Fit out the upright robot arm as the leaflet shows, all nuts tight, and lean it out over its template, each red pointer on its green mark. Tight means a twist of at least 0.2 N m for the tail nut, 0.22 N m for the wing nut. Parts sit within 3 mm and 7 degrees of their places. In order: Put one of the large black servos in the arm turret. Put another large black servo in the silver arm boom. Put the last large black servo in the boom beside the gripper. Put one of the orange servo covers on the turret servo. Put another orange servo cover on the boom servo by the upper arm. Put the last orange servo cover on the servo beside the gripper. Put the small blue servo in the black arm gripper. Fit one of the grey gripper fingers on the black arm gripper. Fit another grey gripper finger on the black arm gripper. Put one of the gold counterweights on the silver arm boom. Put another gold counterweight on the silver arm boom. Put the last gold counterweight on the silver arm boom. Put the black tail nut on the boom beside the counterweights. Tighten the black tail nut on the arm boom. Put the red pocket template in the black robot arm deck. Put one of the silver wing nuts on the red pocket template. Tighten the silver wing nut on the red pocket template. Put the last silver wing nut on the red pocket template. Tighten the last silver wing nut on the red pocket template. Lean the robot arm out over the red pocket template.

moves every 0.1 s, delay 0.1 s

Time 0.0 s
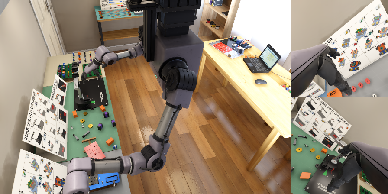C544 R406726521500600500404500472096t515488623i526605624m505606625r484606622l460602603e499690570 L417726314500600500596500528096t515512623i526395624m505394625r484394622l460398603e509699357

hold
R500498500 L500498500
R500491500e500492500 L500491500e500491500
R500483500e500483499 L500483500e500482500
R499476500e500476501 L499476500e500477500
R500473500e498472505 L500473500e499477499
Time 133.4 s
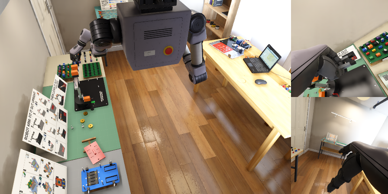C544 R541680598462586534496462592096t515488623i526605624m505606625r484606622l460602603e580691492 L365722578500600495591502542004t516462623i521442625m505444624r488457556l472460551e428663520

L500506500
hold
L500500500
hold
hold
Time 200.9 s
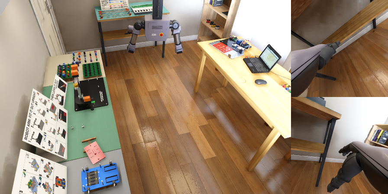C544 R594835945472586542519462590096t515488623i526605624m505606625r484606622l460602603e606846832 L438854924500600499533499406029t556396574i530357597m505347602r480357598l456378586e449845833

L487538463498492501500
L486539462497492501500
L486539461497491501500t499500500
L486539460497491500500
L486540458497491500500
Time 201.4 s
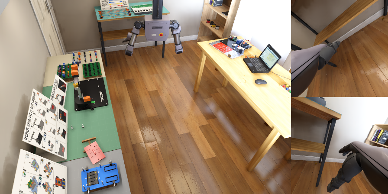C544 R594835944472586542519462590096t515488623i526605624m505606625r484606622l460602603e606846832 L431874904499600494548495412029t556396574i530357597m505347602r480355598l456378586e444840807

L486540458498492501500
L486541460498492501500
L486540461497491501500
L486541461497491501500
L485541460497491501500
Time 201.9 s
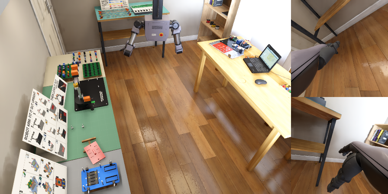C544 R594835944472586542519462590096t515488623i526605624m505606625r484606622l460602603e606846832 L424896882499599488561491421029t556396574i530357597m505347602r480355598l456378586e442830789

L485540459498492501500
L484539459498492501500
L484539459497491501500
L485538461497491501500
L488536463498492501500
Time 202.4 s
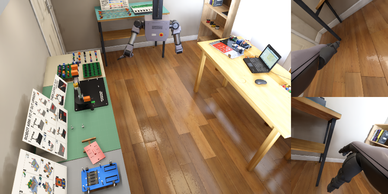C544 R594835944472586542519462590096t515488623i526605624m505606625r484606622l460602603e606846832 L416917860500599483573489433029t556396574i530357597m505347602r480355598l456378586e444826781

L490532467498494501500
L491527472498495501500
L493520480499495501500
L495513486
L497508491499498500500
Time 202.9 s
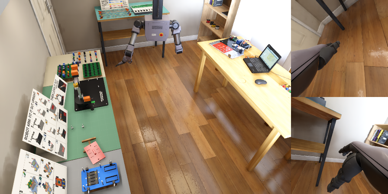C544 R594835944472586542519462590096t515488623i526605624m505606625r484606622l460602603e606846832 L411932845501598481580488441029t556396574i530357597m505347602r480355598l456378586e446827781

L498504496
hold
hold
hold
R500501500 L500501500
R500506500e500506500 L500505500e500505499
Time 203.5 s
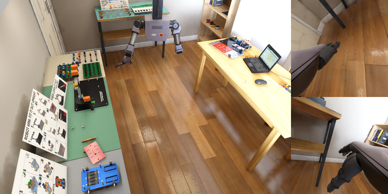C544 R594835944472586542519462590096t515488623i526605624m505606625r484606622l460602603e606846832 L411933843501598480580487442029t556396574i530357597m505347602r480355598l456378586e447827781

R500512500e500512500 L500511500e500512499
R500517500e500518500 L500517500e500517499
R500522500e500520499 L500523499e501521501
R500527500e499521497 L500527500e502524503
R500525500e499522498 L500525500e501524502
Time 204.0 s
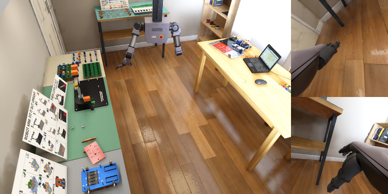C544 R594844944472586542519462590096t515488623i526605624m505606625r484606622l460602603e606853832 L411942843501598480580487442029t556396574i530357597m505347602r480355598l456378586e447834781

R500521500e500522500 L500521500e500521500
R500520500e500521500 L500520500e500520499
R500521500e500520500 L500521500e500521500
R500521500e500521499 L500522500e500521500
R500522500e500521500 L500522500e500521500
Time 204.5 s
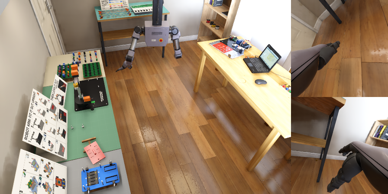C544 R594856944472586542519462590096t515488623i526605624m505606625r484606622l460602603e605864831 L411954843501598480580487442029t556396574i530357597m505347602r480355598l456378586e447846782

R500520500e500521500 L500519500e500520499
R500519500e501520500 L500519500e500520499
R500519500e501520501 L500519500e500520499
R500522500e500521500 L500522501e500522500
R500521500e500522500 L500521500e500521500
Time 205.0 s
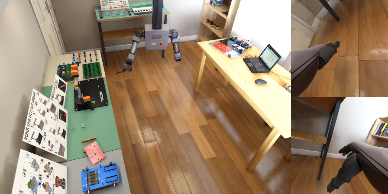C544 R594867944472586542519462590096t515488623i526605624m505606625r484606622l460602603e605875831 L411965843501598480580487442029t556396574i530357597m505347602r480355598l456378586e447857782

R500521500e500521500 L500521500e500521500
R500519500e500521501 L500519500e500520499
R500517500e501521502 L500517500e498518497
R500510500e502517503 L500511500e498513496
R500504500
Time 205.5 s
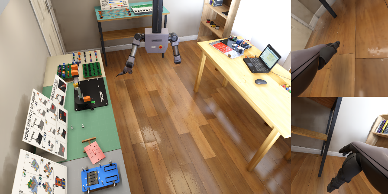C544 R594877944472586542519462590096t515488623i526605624m505606625r484606622l460602603e605887832 L411975843501598480580487442029t556396574i530357597m505347602r480355598l456378586e447868782

R500501500
hold
hold
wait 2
B503499494
B507496483
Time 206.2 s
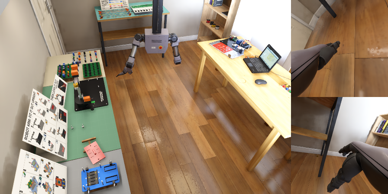C544 R594877944472586542519462590096t515488623i526605624m505606625r484606622l460602603e606888832 L411975843501598480580487442029t556396574i530357597m505347602r480355598l456378586e447870781

B513493471
B519490460
B524488449
B527485441
B531483433
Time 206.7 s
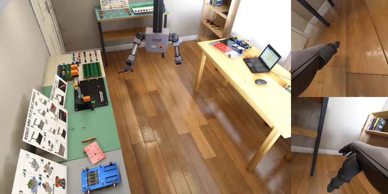C544 R612877943477586545530462588096t515488623i526605624m505606625r484606622l460602603e610888831 L418976864499598480573487433029t556396574i530357597m505347602r480355598l456378586e446870799

B533482428
B535480423
B535479422
B536479421
B535480421
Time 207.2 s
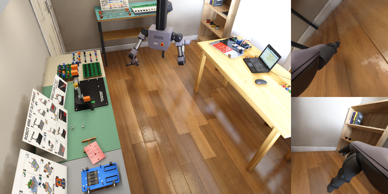C544 R651877935489586550552462577096t515488623i526605624m505606625r484606622l460602603e620888826 L443975910493598481553487416029t556396574i530357597m505347602r480355598l456378586e453870839

B533482426
B531483431
B528484439
B524487448
B520490457
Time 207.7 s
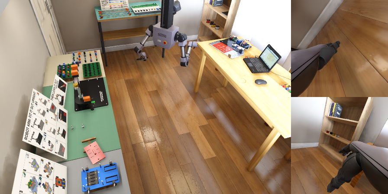C544 R687877916503586551570462560096t515488623i526605624m505606625r484606622l460602603e628888819 L479976947488598483529487405029t556396574i530357597m505347602r480355598l456378586e470870875

B514493468
B509495480
B504498492
B506505494
B514514487
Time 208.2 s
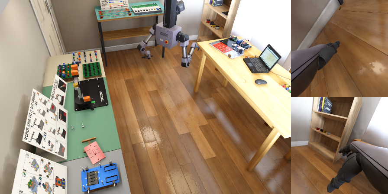C544 R699877906508586550576462553096t515488623i526605624m505606625r484606622l460602603e630888816 L496976958487598485518487403029t556396574i530357597m505347602r480355598l456378586e479870888

B525523477
B535531468
B541537463
B545541459
B547542457
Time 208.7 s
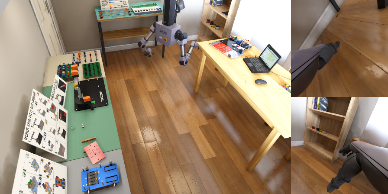C544 R702877913513586549580462545096t515488623i526605624m505606625r484606622l460602603e625888830 L505976983486598486510487401029t556396574i530357597m505347602r480355598l456378586e482870915

B546540458
B542537461
B534531468
B526523476
B515514486
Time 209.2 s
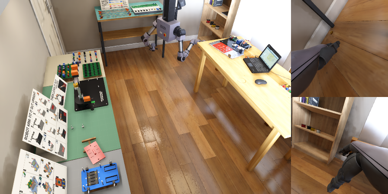C544 R709877925520586547586462533096t515488623i526605624m505606625r484606622l460602603e621888852 L524975999484598488495487401029t556396574i530357597m505347602r480355598l456378586e491870958

hold
hold
hold
hold
hold
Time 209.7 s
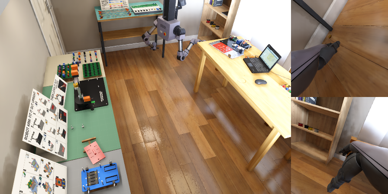C544 R709878924521586546587462531096t515488623i526605624m505606625r484606622l460602603e620888856 L527976999483598488493487401029t556396574i530357597m505347602r480355598l456378586e493870965

hold
hold
hold
hold
hold
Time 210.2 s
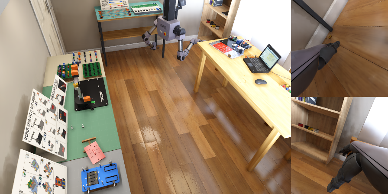C544 R710878925521586546587462531096t515488623i526605624m505606625r484606622l460602603e620888856 L527976999483598488493487401029t556396574i530357597m505347602r480355598l456378586e493870965

L504501511500497498500
L507503522500495496500
L509504531500492494500
L510504535500491493500
L511505538500490492500
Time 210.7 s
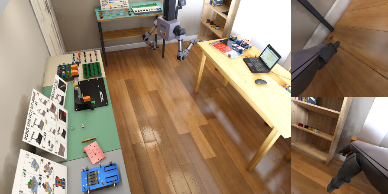C544 R710877925521586546587462531096t515488623i526605624m505606625r484606622l460602603e620888856 L530977999489599487499487401029t556396574i530357597m505347602r480355598l456378586e496872970

L511505539500490492500
L511505539500490492500
L512505538500490492500
L511505534500491493500
L509504531501492494500
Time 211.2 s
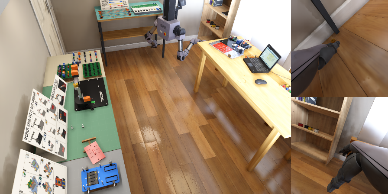C544 R710878925521586546587462531096t515488623i526605624m505606625r484606622l460602603e620888856 L536980999507599486515485402029t556396574i530357597m505347602r480355598l456378586e504876984

L506503525501493495500
L505502520500494496500
L503502514500496497500
L502501509501497498500
L501501504
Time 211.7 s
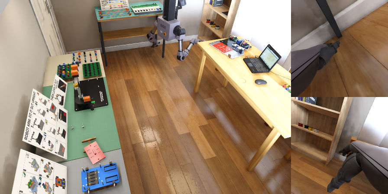C544 R710877925521586546587462531096t515488623i526605624m505606625r484606622l460602603e620888856 L540981999518598488525483405029t556396574i530357597m505347602r480355598l456378586e513879992

hold
hold
L500500500
hold
L500500503
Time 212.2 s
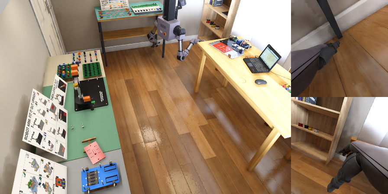C544 R710878925521586546587462531096t515488623i526605624m505606625r484606622l460602603e620888856 L540982999519598489527484405029t556396574i530357597m505347602r480355598l456378586e514879993

L501500505
L501500506
L501500506
L500501506
L500501506
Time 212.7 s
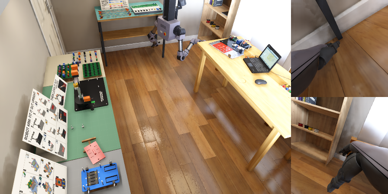C544 R710877925521586546587462531096t515488623i526605624m505606625r484606622l460602603e620888856 L540982999519598489527484405029t556396574i530357597m505347602r480355598l456378586e515879994

L500501506
L500501506
L500501505
L501500505
L501500505
